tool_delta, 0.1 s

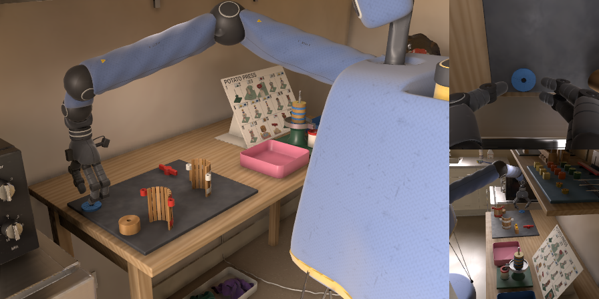R -397 588 1116, 1 100 0, 71 -1 -70, 60, tips 0 -42 167, 15 40 169, -15 41 169. Base. Camera 645, 0 37 93, 100 0 0

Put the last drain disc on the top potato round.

R502500500500500500501t500500500i500500499m500500500 B500500500
